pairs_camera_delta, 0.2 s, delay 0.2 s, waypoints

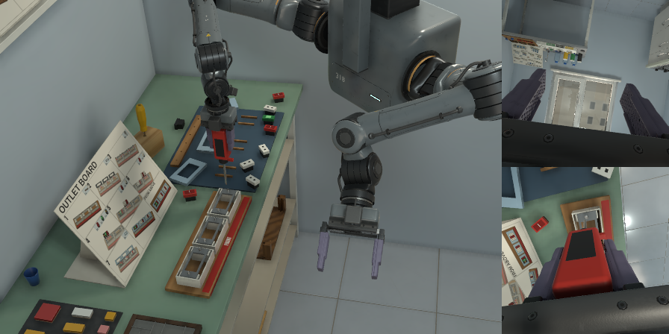R -85 -68 1979, 6 78 62, 96 13 -26, 46. L 189 198 1316, -19 92 -34, 97 11 -24, 94. Base. Camera 1403, -7 -78 -62

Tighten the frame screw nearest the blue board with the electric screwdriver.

R: position x=+4 y=+5 z=+1 rotation rx=+0.0 ry=+0.2 rz=-0.2 grip=-9 | L: position x=-1 y=+0 z=+0 rotation rx=+0.4 ry=+0.2 rz=-0.1 | base forward=+0 left=+0 turn_left=+0.0
